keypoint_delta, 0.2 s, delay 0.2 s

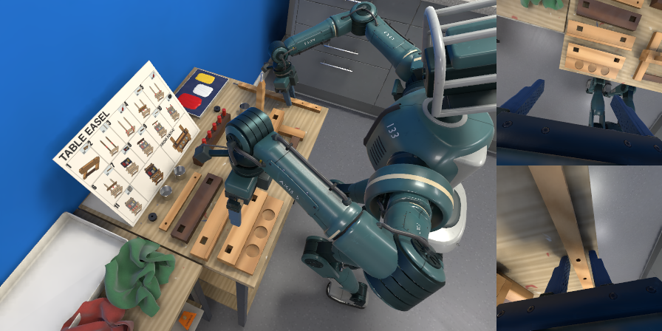R 180 906 951, 31 94 -14, 40 0 91, 32. L 8 603 341, 0 100 0, 39 0 92, 110. Base. Camera 921, 1 82 57, 100 -1 0

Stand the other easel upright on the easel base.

R500500500513500529487500471 L500500500 B500500500
